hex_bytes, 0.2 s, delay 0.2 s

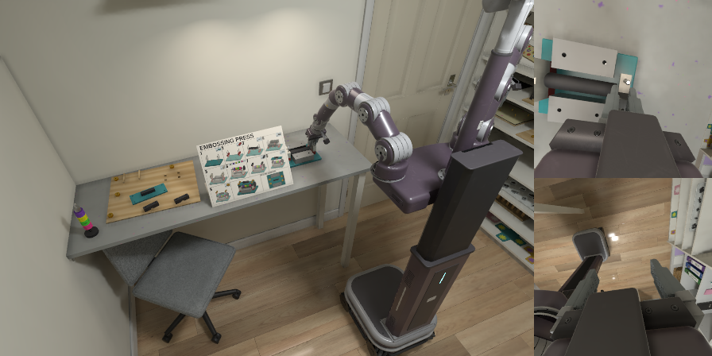R 989 764 1350, 0 100 0, 94 0 33, 94. L 196 1022 1487, -13 92 37, 94 0 33, 17. Base. Camera 1094, -3 65 76, 100 5 0

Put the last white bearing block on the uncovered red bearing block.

8008008008008008000007F8808815800800800FF0800800800
